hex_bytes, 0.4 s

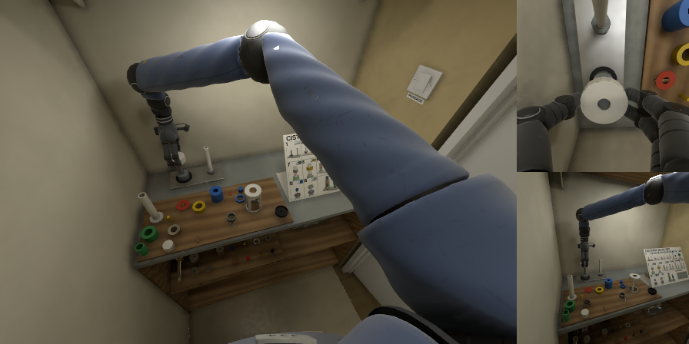R -372 573 683, -4 100 -2, 18 -1 -98, 62, tips 0 -42 176, 15 42 178, -15 42 178. Camera 1542, 0 70 71, 100 0 0

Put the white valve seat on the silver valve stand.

8027FF85F800800800B03800800800800800800800800800
